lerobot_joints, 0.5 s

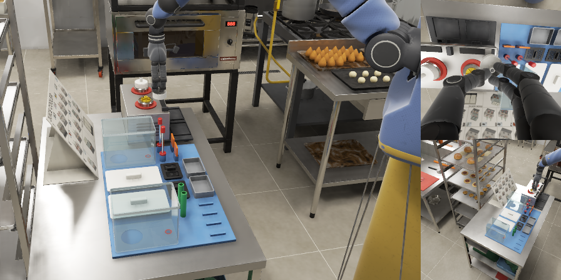R joints -5 131 -74 92 -9 41 50, 216 -1024 259, 1 3 -100, 70 71 3, 0, tips 0 -10 176, 15 14 179, -15 5 176. Torso joints 835. Base. Camera 1535 -42 1000, -75 -42 -51, -51 86 6
{"j1.pos": -4.5, "j2.pos": 131.4, "j3.pos": -73.5, "j4.pos": 92.2, "j5.pos": -8.9, "j6.pos": 40.6, "j7.pos": 49.6, "grip.pos": 0, "thumb_x.pos": 0.0, "thumb_y.pos": -10.5, "thumb_z.pos": 175.9, "index_x.pos": 15.2, "index_y.pos": 14.1, "index_z.pos": 178.8, "middle_x.pos": -15.2, "middle_y.pos": 5.0, "middle_z.pos": 175.5, "t1.pos": 835.0, "forward.pos": 0.0, "left.pos": 0.0, "turn_left.pos": 0.0}

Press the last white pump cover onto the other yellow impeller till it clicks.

{"j1.pos": -5.9, "j2.pos": 125.8, "j3.pos": -73.6, "j4.pos": 80.4, "j5.pos": -9.4, "j6.pos": 46.2, "j7.pos": 47.2, "grip.pos": 0, "thumb_x.pos": 0.0, "thumb_y.pos": -2.0, "thumb_z.pos": 171.8, "index_x.pos": 15.2, "index_y.pos": 3.0, "index_z.pos": 174.7, "middle_x.pos": -15.2, "middle_y.pos": 4.2, "middle_z.pos": 175.1, "t1.pos": 835.2, "forward.pos": 0.0, "left.pos": 0.0, "turn_left.pos": 0.0}
